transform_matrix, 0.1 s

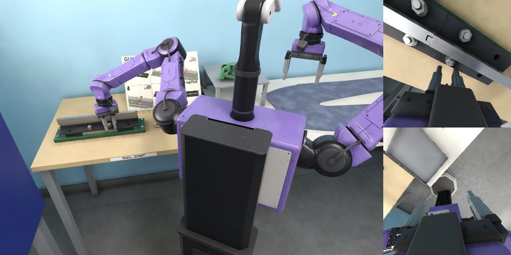R 336 -125 1168, 0 0 -100, 0 -100 0, 94. L 172 633 860, 0 1 -100, 81 -59 0, 27. Base. Camera -576 -134 1527, 75 35 -56, 42 -91 -1
right matrix: 1.000 0.000 0.000 0.336 0.000 -1.000 0.000 -0.125 0.000 0.000 -1.000 1.168; gripper: 0.094
left matrix: 0.592 0.806 0.002 0.172 0.806 -0.592 0.006 0.633 0.006 -0.002 -1.000 0.860; gripper: 0.027
base: 0.000 0.000 0.000

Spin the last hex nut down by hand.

left matrix: 0.474 0.881 0.001 0.179 0.881 -0.474 0.001 0.640 0.002 0.000 -1.000 0.861
